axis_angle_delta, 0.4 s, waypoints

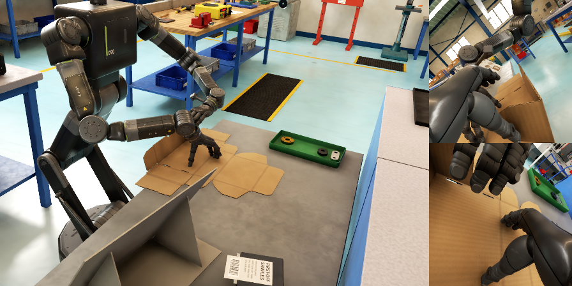R 456 -6 15, 3 3 -100, 38 92 4, 96, tips 15 -13 123, 21 105 124, 4 106 126, -13 107 122, -28 104 102. L 359 67 79, -5 -62 -79, 5 79 -62, 96, tips 16 14 123, 21 -106 124, 4 -106 125, -13 -107 121, -27 -101 104. Base. Camera 983 -1222 776, -33 83 -46, 91 40 8

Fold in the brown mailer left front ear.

right position: -0.4 -0.3 -1.5; rotation: -0.56 0.82 -0.05 1.2; gripper: 8.9; thumb: 0.2 1.6 0.4; index: 0.0 0.0 0.0; middle: 0.1 -1.4 0.2; ring: 0.0 0.0 0.0; little: 0.0 0.0 0.0
left position: -4.3 -4.4 -1.5; rotation: 0.00 -0.01 -1.00 15.1; thumb: -0.2 -0.3 0.1; index: 0.0 0.0 0.1; middle: 0.0 0.0 0.0; ring: 0.0 0.0 0.0; little: -0.1 -0.3 -0.2
base: 0.0 0.0 0.0
